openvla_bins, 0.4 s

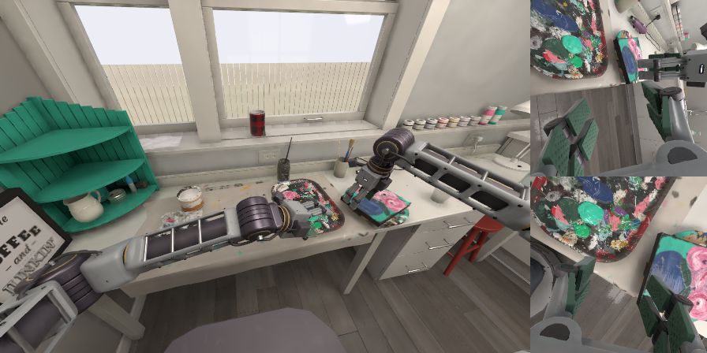R 335 75 634, -2 69 72, 87 -35 35, 70. L 152 128 527, 75 17 64, 44 -85 -30, 70. Camera 598, 0 -82 -57

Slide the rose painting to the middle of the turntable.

done
